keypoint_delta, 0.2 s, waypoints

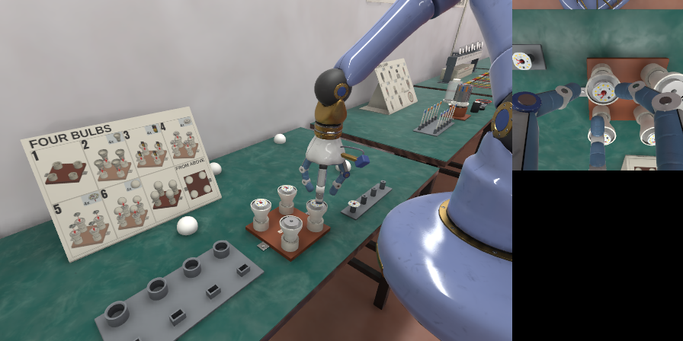R 154 372 582, 0 100 0, -97 0 -22, 46, tips 0 -31 146, 27 16 146, -27 16 146. Base. Camera 491, -1 47 88, 100 2 0

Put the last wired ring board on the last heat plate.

R528499518499500500499500500t500500500i500500500m500500500 B500500500
